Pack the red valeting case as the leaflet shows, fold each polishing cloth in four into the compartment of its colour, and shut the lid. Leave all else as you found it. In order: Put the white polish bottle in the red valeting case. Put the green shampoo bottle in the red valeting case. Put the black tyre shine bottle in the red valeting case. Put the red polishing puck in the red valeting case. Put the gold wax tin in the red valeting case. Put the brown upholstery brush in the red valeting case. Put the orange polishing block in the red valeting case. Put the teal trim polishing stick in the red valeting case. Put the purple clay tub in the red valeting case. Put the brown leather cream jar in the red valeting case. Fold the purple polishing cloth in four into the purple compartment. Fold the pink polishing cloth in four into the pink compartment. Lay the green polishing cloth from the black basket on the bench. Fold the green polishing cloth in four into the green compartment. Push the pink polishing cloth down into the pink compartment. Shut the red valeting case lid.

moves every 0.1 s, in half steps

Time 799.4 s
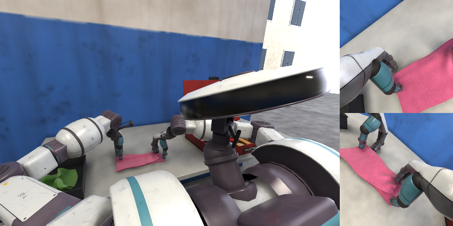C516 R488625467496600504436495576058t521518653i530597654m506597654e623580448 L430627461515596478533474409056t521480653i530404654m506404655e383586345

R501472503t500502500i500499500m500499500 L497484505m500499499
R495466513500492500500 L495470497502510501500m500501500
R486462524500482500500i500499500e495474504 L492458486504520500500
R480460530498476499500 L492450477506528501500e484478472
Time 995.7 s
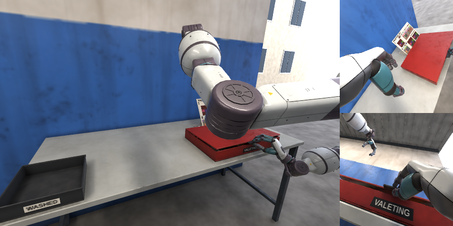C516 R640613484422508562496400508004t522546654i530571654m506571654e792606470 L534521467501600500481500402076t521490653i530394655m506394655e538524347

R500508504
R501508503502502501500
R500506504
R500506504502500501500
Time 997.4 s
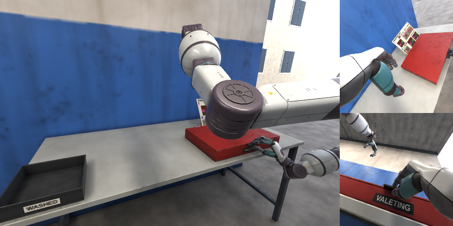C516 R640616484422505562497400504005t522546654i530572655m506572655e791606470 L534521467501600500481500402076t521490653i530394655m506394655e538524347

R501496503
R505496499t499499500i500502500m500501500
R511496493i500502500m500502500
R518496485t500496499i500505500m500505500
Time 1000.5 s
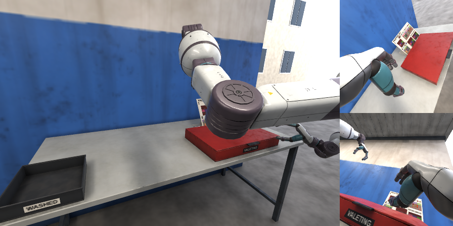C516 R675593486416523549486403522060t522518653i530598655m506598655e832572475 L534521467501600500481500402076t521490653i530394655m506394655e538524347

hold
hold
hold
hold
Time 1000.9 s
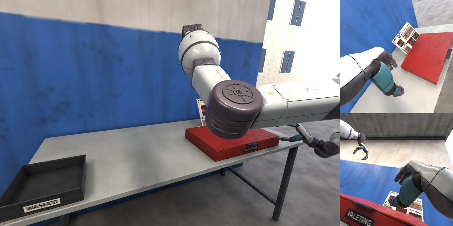C516 R675593486416523549486403522060t522518653i530598655m506598655e832572475 L534521467501600500481500402076t521490653i530394655m506394655e538524347

hold
hold
hold
hold
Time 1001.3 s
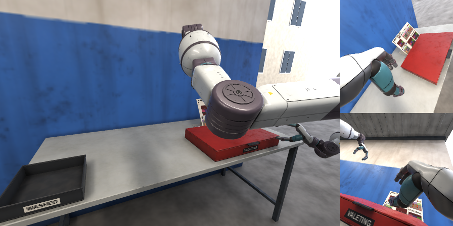C516 R675593486416523549486403522060t522518653i530598655m506598655e832572475 L534521467501600500481500402076t521490653i530394655m506394655e538524347

done
